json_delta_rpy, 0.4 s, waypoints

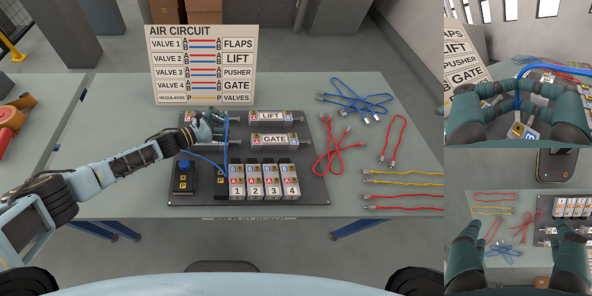R 364 -465 1203, 0 0 -100, 0 100 0, 112, tips 19 -66 131, 19 66 131, -19 66 131, -19 -66 131. L 575 -25 952, 50 -86 -6, -86 -50 0, 0, tips 19 7 108, 19 -7 107, -19 -11 108, -19 10 107. Base. Head 0 57. Camera 123 -2 1479, 54 0 -84, 0 -100 0

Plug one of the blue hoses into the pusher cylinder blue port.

{"right": {"position": {"x": 0.1, "y": -0.2, "z": -0.1}, "rotation": {"roll": -0.1, "pitch": -0.1, "yaw": 0.0}}, "left": {"position": {"x": -0.9, "y": 0.0, "z": -4.8}, "rotation": {"roll": 0.1, "pitch": -0.1, "yaw": 0.2}, "thumb": {"thumb_x": 0.0, "thumb_y": -7.9, "thumb_z": -6.1}, "index": {"index_x": 0.0, "index_y": 10.2, "index_z": -8.4}, "middle": {"middle_x": 0.0, "middle_y": 12.0, "middle_z": -8.8}, "ring": {"ring_x": 0.0, "ring_y": -11.7, "ring_z": -8.4}}, "base": {"forward": -0.1, "left": 0.1, "turn_left": 0.0}, "head": {"pan": -0.1, "tilt": -0.1}}
